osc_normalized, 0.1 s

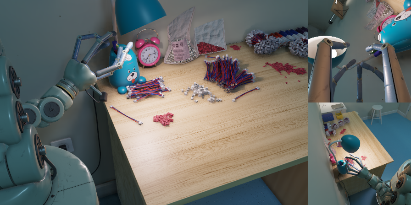R 458 -308 196, 55 -78 30, 81 59 6, 39, tips 0 -60 192, 40 -13 192, 5 7 165, -5 7 165, -17 -6 191. Camera -365 -125 634, 72 -27 -63, -36 -93 0

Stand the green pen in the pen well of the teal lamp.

[-0.007, 0.108, -0.004, -0.004, -0.018, 0.011, 0.58, 0.000, 0.000, 0.000, 0.000, 0.000, 0.000, 0.000, 0.000, 0.000, 0.000, 0.000, 0.000, 0.000, 0.000, 0.000]
